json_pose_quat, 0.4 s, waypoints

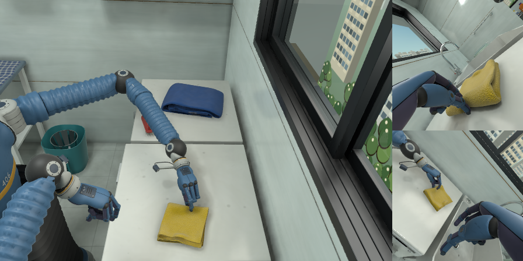R 523 -241 211, 0 0 -100, 100 0 0, 31, tips 16 8 144, 15 74 142, 6 34 79, -9 31 70. L 795 -63 25, 19 -54 -82, -28 77 -57, 6, tips 16 -26 144, 15 -58 142, 7 -36 79, -9 -32 71. Camera 749 -802 996, 6 78 -63, 100 -4 4
{"right": {"position": [0.523, -0.241, 0.211], "rotation": [0.000, 0.707, 0.707, 0.000], "gripper": 0.031, "thumb": [0.016, 0.008, 0.144], "index": [0.015, 0.074, 0.142], "middle": [0.006, 0.034, 0.079], "ring": [-0.009, 0.031, 0.070]}, "left": {"position": [0.795, -0.063, 0.025], "rotation": [0.050, -0.162, 0.941, -0.294], "gripper": 0.006, "thumb": [0.016, -0.026, 0.144], "index": [0.015, -0.058, 0.142], "middle": [0.007, -0.036, 0.079], "ring": [-0.009, -0.032, 0.071]}}

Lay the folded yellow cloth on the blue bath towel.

{"right": {"position": [0.524, -0.241, 0.211], "thumb": [0.014, 0.008, 0.143], "middle": [0.006, 0.034, 0.080], "ring": [-0.009, 0.032, 0.071]}, "left": {"position": [0.796, -0.069, 0.017], "rotation": [0.050, -0.162, 0.940, -0.295], "gripper": 0.000, "thumb": [0.014, -0.032, 0.144], "index": [0.015, -0.049, 0.142], "middle": [0.006, -0.035, 0.080]}}
